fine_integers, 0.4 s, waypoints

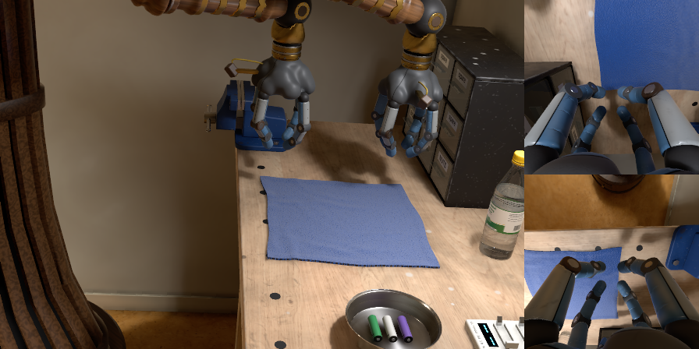R 513 398 996, 0 0 -100, 3 100 0, 37, tips 0 -28 179, 29 0 179, 0 29 179, -29 0 179. L 706 579 996, -1 0 -100, -1 -100 0, 38, tips 0 29 179, 29 0 179, 0 -29 179, -29 0 179. Camera 1332 -629 1586, -57 68 -46, 74 67 8
51252,39766,99588,425,31408,-62,3743,0,-2849,17872,2853,2,17873,0,2853,17874,-2854,2,17872,70567,57945,99614,31406,-228,-96,3806,0,2903,17943,2859,0,17857,-2,-2863,17891,-2861,1,17887

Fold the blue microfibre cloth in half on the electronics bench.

51370,39916,90783,424,31486,15,3832,0,-2938,17856,2833,2,17951,0,2834,17953,-2834,2,17951,70701,58207,90842,31404,-230,-90,3811,0,2890,17940,2937,0,17926,-2,-2867,17925,-2844,1,17893
